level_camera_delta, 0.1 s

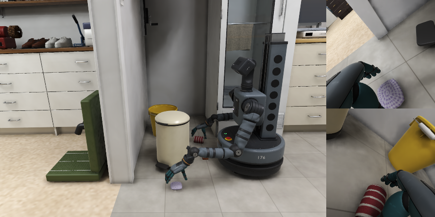R 289 831 1783, -9 99 7, -94 -11 31, 96, tips 15 -12 123, 21 106 124, 4 106 125, -13 107 122, -28 104 102. L 57 841 1188, -1 100 2, 100 1 3, 96, tips 15 12 123, 21 -106 124, 4 -106 125, -13 -107 122, -28 -104 102. Camera 898, -1 30 95, 100 3 0

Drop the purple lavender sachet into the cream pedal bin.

R501528499500500500500 L499529501500500500500t500500500
